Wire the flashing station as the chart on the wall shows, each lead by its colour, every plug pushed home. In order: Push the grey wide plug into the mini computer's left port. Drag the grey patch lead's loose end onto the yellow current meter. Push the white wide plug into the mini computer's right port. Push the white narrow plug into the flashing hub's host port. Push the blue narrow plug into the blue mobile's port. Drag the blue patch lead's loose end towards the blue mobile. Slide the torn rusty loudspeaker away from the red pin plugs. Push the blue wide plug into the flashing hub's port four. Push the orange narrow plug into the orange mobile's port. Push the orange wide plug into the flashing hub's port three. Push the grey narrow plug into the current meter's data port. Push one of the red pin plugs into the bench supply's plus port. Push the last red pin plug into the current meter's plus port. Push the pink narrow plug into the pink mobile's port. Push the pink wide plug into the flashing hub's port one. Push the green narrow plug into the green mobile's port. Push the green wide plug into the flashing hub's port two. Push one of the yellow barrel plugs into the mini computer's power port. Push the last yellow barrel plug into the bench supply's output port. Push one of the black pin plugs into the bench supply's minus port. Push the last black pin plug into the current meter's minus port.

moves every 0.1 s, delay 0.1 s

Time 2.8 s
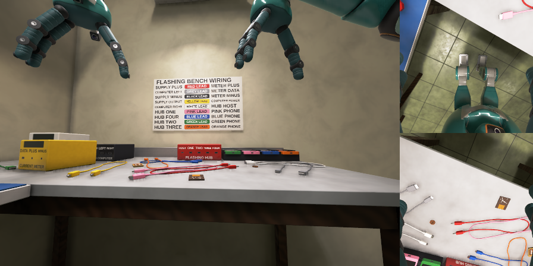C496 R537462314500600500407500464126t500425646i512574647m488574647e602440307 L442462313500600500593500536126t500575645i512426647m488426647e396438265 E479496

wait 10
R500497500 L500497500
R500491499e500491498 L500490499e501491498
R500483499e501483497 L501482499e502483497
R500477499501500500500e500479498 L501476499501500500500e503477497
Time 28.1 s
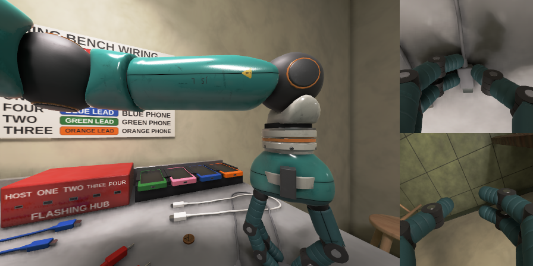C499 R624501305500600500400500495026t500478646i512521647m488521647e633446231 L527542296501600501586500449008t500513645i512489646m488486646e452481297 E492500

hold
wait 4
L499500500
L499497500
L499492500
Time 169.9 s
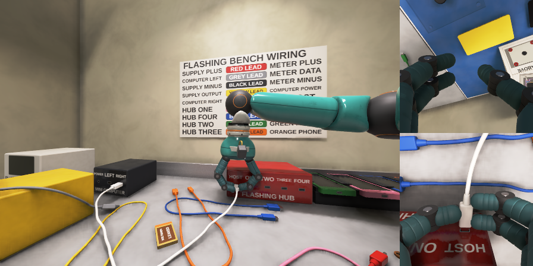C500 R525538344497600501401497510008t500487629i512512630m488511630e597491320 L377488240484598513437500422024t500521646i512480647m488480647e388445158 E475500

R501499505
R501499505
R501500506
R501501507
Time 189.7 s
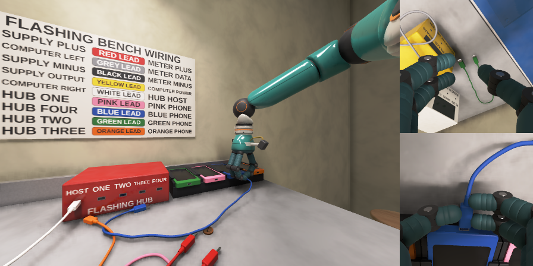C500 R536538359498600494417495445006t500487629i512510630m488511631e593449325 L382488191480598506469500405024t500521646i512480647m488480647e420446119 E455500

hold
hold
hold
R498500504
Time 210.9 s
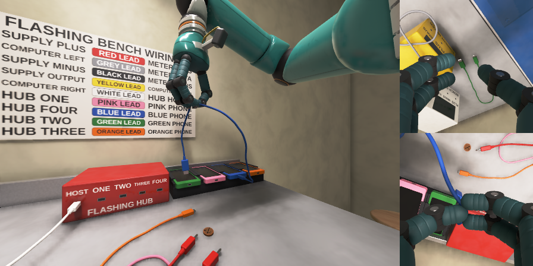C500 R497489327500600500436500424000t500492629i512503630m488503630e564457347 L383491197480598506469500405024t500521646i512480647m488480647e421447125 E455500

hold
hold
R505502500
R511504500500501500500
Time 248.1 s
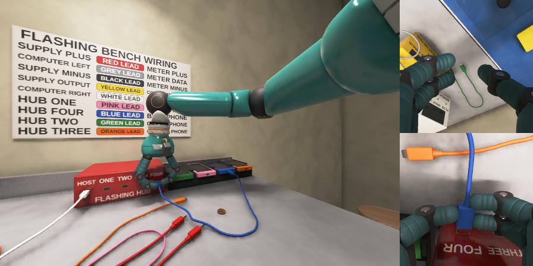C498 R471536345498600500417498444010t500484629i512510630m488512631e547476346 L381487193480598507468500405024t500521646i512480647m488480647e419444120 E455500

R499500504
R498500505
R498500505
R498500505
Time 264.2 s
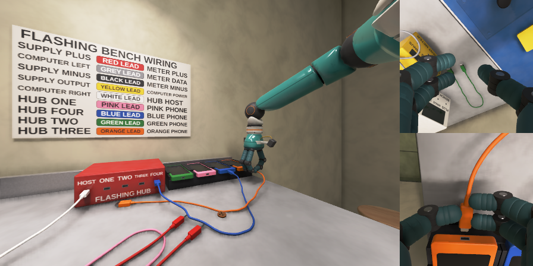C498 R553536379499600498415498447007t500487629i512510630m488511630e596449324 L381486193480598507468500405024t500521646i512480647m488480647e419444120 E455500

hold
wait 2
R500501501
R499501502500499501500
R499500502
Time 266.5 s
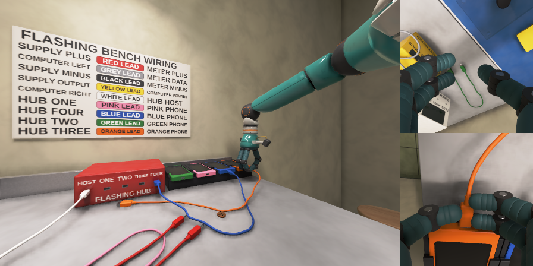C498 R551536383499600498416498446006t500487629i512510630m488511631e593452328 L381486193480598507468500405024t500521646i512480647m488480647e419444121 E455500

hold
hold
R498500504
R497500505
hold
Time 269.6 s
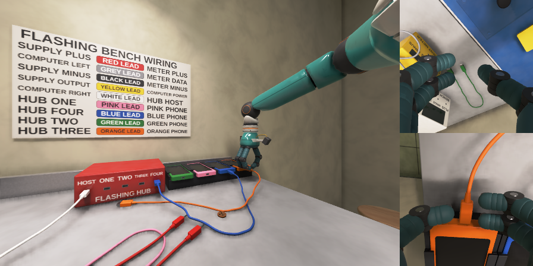C498 R551533382498600498416498446023t500479629i512519630m488519630e594451326 L381486193480598507468500405024t500521646i512480647m488480647e419444121 E455500

R489477480501496499500
R480477474501494499500
R472480471500491499500
R467486471500487499500
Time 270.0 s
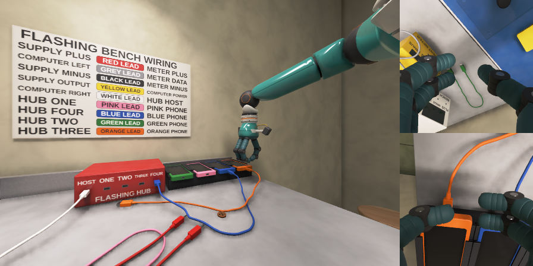C498 R545523373499600500420500440023t500479629i512519630m488519630e597447322 L381486193480598507468500405024t500521646i512480647m488480647e419444121 E455500

R464491474500484500500
R463496476499483500500
R462497477499482500500
R462498477500482500500
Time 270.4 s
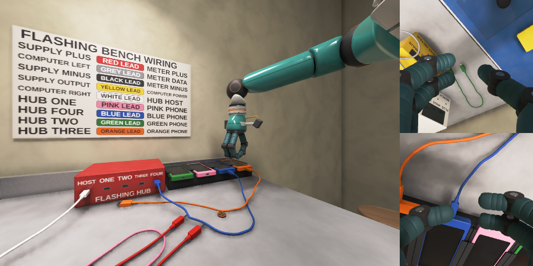C498 R531520363500600500434500425023t500479629i512519630m488519630e594449325 L381486193480598507468500405024t500521646i512480647m488480647e419444121 E455500

R462498477500482500500
R462498476499482500500e477512518
R461497475499482500500
R459497475500482500500
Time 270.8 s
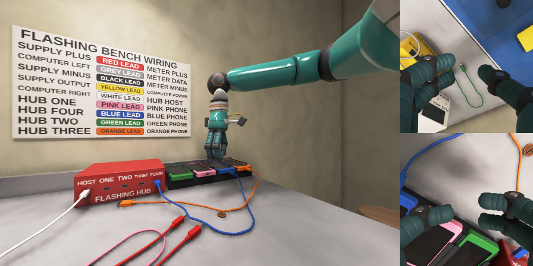C498 R514519352501600500457500410023t500479629i512519630m488519630e586454333 L381486193480598507468500405024t500521646i512480647m488480647e419444121 E455500

R458499475500482500500
R459498475500482501500
R460497474500482501500
R460498476500483500500
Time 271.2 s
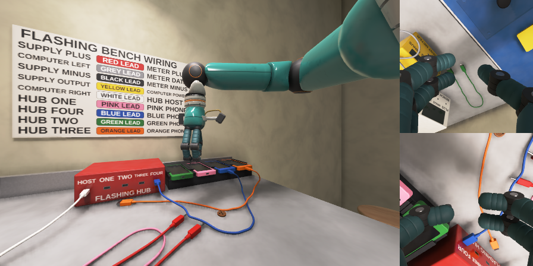C498 R494517340500600500487500401023t500479629i512519630m488519630e566461343 L381486193480598507468500405024t500521646i512480647m488480647e419443121 E455500

R458500478500482500500
R457501480499482500500
R459502481499482500500
R462503481500483500500e458505500
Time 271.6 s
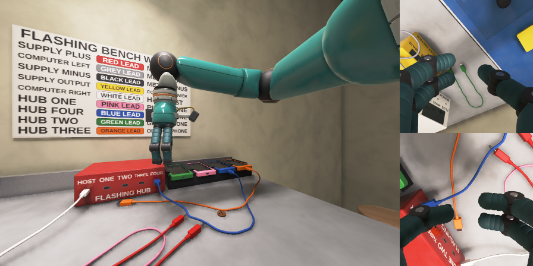C498 R477517332501600500511500401023t500479629i512519630m488519630e550465346 L381486193480598506468500405024t500521646i512480647m488480647e419443121 E455500

R465502482500485501500
R473501486500488501500
R483501492500492500500
R492500496
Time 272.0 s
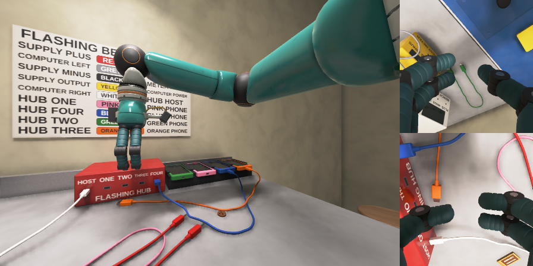C498 R463518324501600500533499406023t500479629i512519630m488519630e534468346 L381486193480598506468500405024t500521646i512480647m488480647e419443121 E455500

R498500499
R500500500500500501500
hold
Ri500500501m500500501
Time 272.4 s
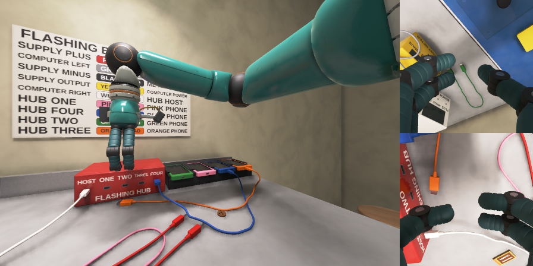C498 R460518323500600500537500407023t500479629i512519630m488519630e531468345 L381486193480598507468500405024t500521646i512480647m488480647e419443121 E455500

Rt500494507i500506507m500506507
Rt500478516i500523516m500523516
Rt500463517i500542516m500542516
Rt500455510i500547509m500547509
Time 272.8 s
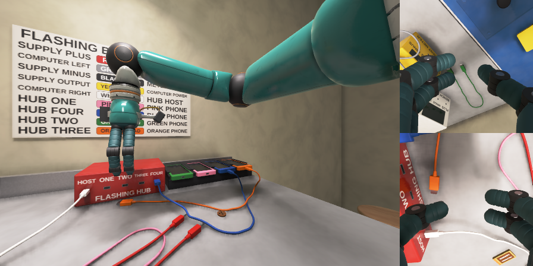C498 R460518323500600500537500407062t500460644i512540645m488540646e531468345 L381486193480598507468500405024t500521646i512480647m488480647e419443121 E455500

Rt500467502
Rt500480498i500517498m500517498
Rt500492498
hold
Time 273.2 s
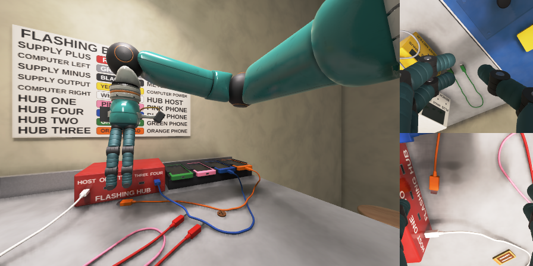C498 R460518323500600500536500407126t500427646i512573647m488572647e531468345 L381486193480598507468500405024t500521646i512480647m488480647e419443121 E455500

R500502500
R500510500
R501519499
R501525499
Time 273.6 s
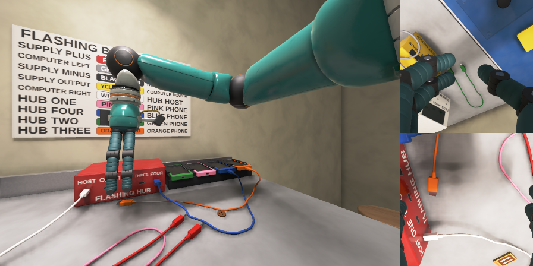C498 R460521323500600500536500407126t500425646i512574647m488573647e532469345 L381486193480598507468500405024t500521646i512480647m488480647e419443121 E455500

R501527499
R500523500
R500518500
R500514500
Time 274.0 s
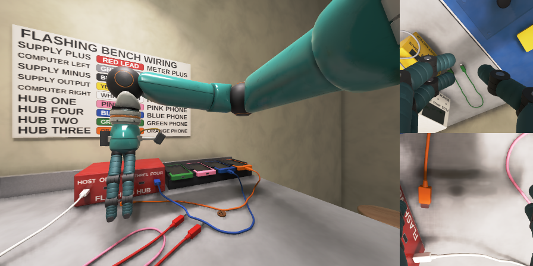C498 R461531323500600500536500407126t500425646i512574647m488573647e532474345 L381486193480598507468500405024t500521646i512480647m488480647e419443121 E455500

R500510500
R500505500
hold
hold
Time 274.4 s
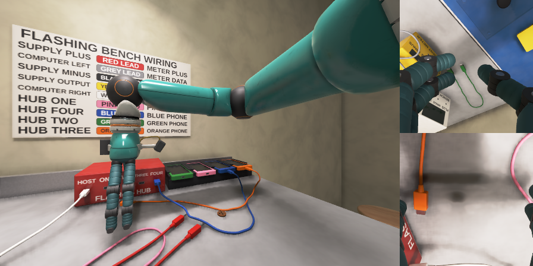C498 R461535323500600500537500407126t500425646i512574647m488573647e532477345 L381486193480598507468500405024t500521646i512480647m488480647e419443121 E455500

hold
R499502503
R499505505
R500507504
R500508502
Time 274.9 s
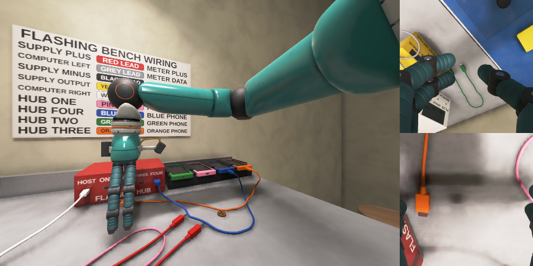C498 R460536324500600500536500407126t500425646i512574647m488573647e532477345 L381486193480598507468500405024t500521646i512480647m488480647e419443121 E455500

R499508500
R499507499
hold
hold
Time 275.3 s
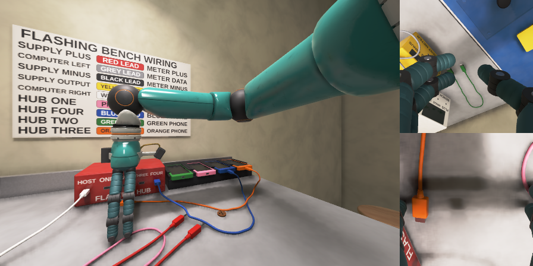C498 R460539324500600500536500407126t500425646i512574647m488573647e532479345 L381486193480598507468500405024t500521646i512480647m488480647e419443121 E455500

hold
Rt500507500i500494500m500494500
Rt500512500i500488500m500488500
Ri500489500
Rt500509499i500490499m500490499
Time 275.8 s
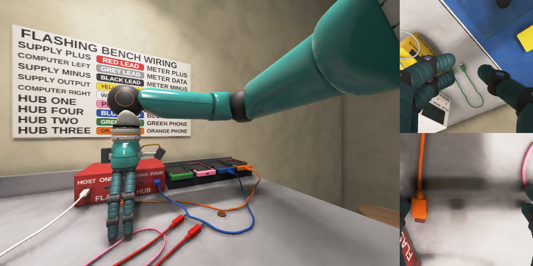C498 R460539324500600500536500407119t500431646i512568647m488567647e532479345 L381486193480598507468500405024t500521646i512480647m488480647e419443121 E455500

Rt500507499i500490499m500489499
Rt500506500i500489500m500489500
Rt500506500i500488500m500488500
Rt500507500i500487500m500487500
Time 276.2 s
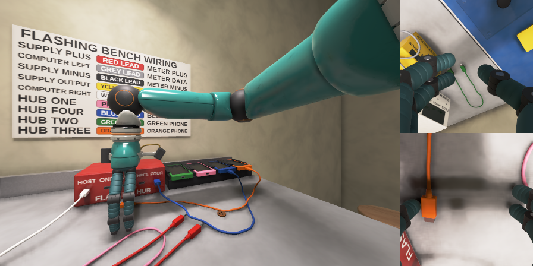C498 R460539324500600500536500407096t500441645i512554646m488554646e532479345 L381486193480598507468500405024t500521646i512480647m488480647e419443121 E455500

Rt500508500i500488500m500488500
Rt500509500i500488500m500488500
Rt500509500i500488500m500488500
Rt500509500i500488500m500488500
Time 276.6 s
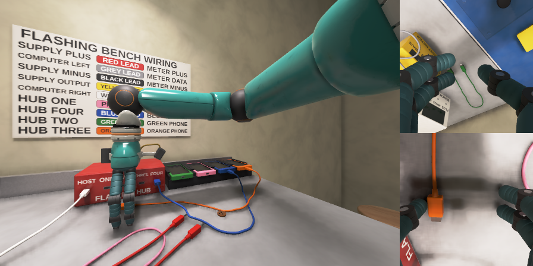C498 R460539324500600500536500407074t500449646i512540647m488540647e532479345 L381486193480598507468500405024t500521646i512480647m488480647e419443121 E455500

Rt500509500i500488500m500488500
Rt500509500i500488500m500489500
Rt500512500i500495500m500495500
Rt500512500i500495500m500495500
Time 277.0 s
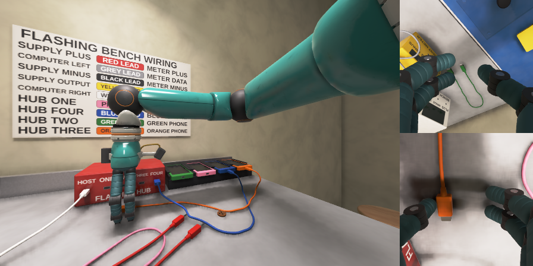C498 R460539324500600500536500407046t500461646i512525647m488525647e532479345 L381486193480598507468500405024t500521646i512480647m488480647e419443121 E455500

Rt500512500
Rt500502500i500499500m500499500
Rt500504499i500495499m500495499
Rt500505500i500499500m500499500
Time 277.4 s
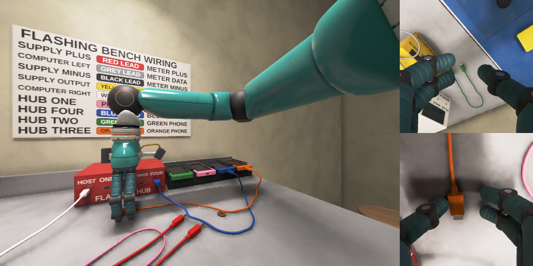C498 R460539324500600500536500407033t500472646i512522647m488522647e532479345 L381486193480598507468500405024t500521646i512480647m488480647e419443121 E455500

Rt500506499i500497499m500497499
Rt500501500i500501500m500502500
Rt500502500
R500501501
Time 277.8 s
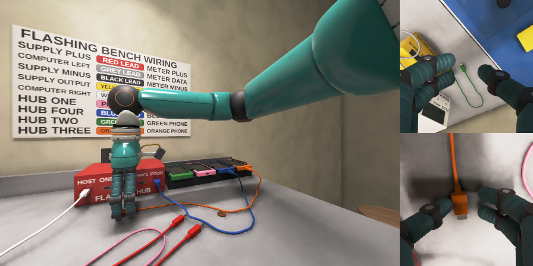C498 R460539324500600500536500407027t500476645i512520646m488520646e532479345 L381486193480598507468500405024t500521646i512480647m488480647e419443121 E455500

hold
R500501502
R499501502
R499501502
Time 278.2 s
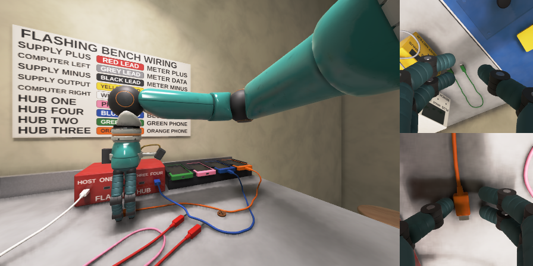C498 R460540325500600500536500407027t500477645i512521646m488522646e532479345 L381486193480598507468500405024t500521646i512480647m488480647e419443121 E455500

R499500502
hold
hold
hold
R499500500501496500500
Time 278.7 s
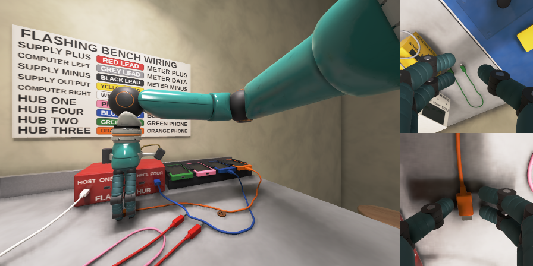C498 R460540326500600500537500407026t500478645i512521646m488522646e532479345 L381486193480598507468500405024t500521646i512480647m488480647e419443121 E455500

R499501500501491500500
R500502501500490500500e499497500
R500502501500491500500
R500502501
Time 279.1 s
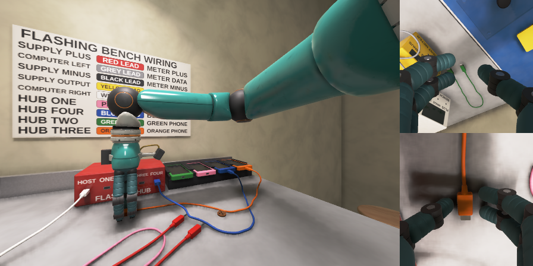C498 R460540326500600500546500411026t500478645i512521646m488522646e532479345 L381486193480598507468500405024t500521646i512480647m488480647e419443121 E455500

R500503501
hold
Ri500501501m500500501
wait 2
R501502500t500504500i500496500m500496500
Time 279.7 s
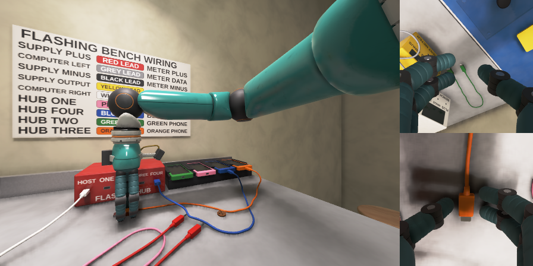C498 R459540326500600500550500413027t500478645i512521646m488522646e532479345 L381486193480598507468500405024t500521646i512480647m488480647e419443121 E455500

Rm500495500
Rt500504500i500495500
Rt500504500i500496500m500495500
Rt500504500i500496500m500496500
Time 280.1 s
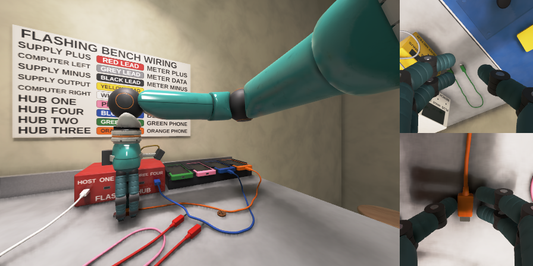C498 R460540326500600500550500413019t500482645i512517646m488518646e532479345 L381486193480598507468500405024t500521646i512480647m488480647e419443121 E455500

Rt500504500i500496500m500496500
Rt500502500i500499500m500496500
Rt500499500i500501500m500498500
Rt500505498i500497499m500497499
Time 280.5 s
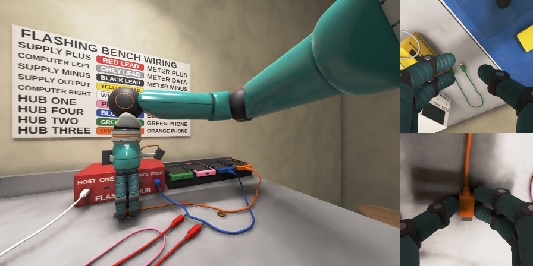C498 R460540326500600500550500413014t500484646i512516647m488515647e532478345 L381486193480598507468500405024t500521646i512480647m488480647e419443121 E455500

Rt500510496i500493497m500494497
R500501501t500514495i500490497m500491497
R501499501t500512495i500490497m500491497
R501496501
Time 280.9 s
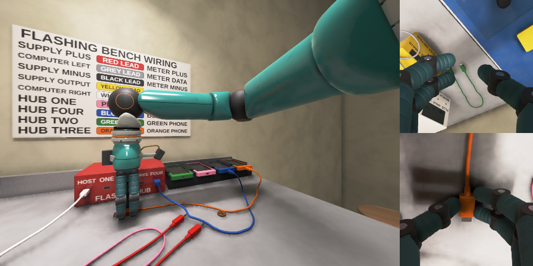C498 R460540326500600500550500413012t500486645i512516646m488515646e532479345 L381486193480598507468500405024t500521646i512480647m488480647e419443121 E455500

R500493500t500509496i500491497m500492497
R499491499t500507498i500493498m500494498
R500490500
R501491500t500507497
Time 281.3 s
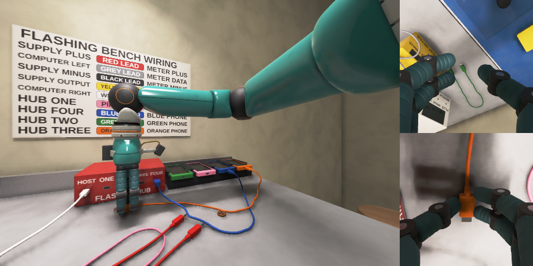C498 R460537326500600501549501413012t500485645i512515646m488514646e532477345 L381486193480598507468500405024t500521646i512480647m488480647e419443121 E455500

R501495500
R500498500
hold
hold
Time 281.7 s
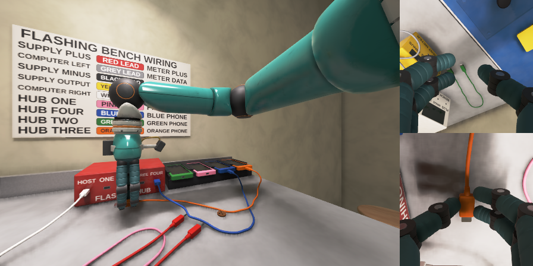C498 R460535326500600501549501413012t500485645i512515646m488514646e532476345 L381486193480598507468500405024t500521646i512480647m488480647e419443121 E455500

R500500501500504500500
R501500502500509500500
R502499503500513500500
R503498503500516500500
